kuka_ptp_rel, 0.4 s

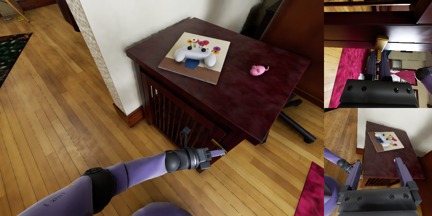R joints 31 60 72 127 -63 100 -22, 303 -282 845, 77 55 -33, 64 -65 40, 68. L joints 52 2 -84 60 0 22 -69, 358 -200 440, 19 -98 -10, -13 -13 98, 8. Torso joints 5. Camera 216 -1 907, 58 0 -81, 0 -100 0

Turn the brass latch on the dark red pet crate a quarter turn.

L: PTP_REL {A1 2.53, A2 2.85, A3 -2.65, A4 11.30, A5 -5.62, A6 -17.68, A7 -4.44}
L: GRIP(0.0)
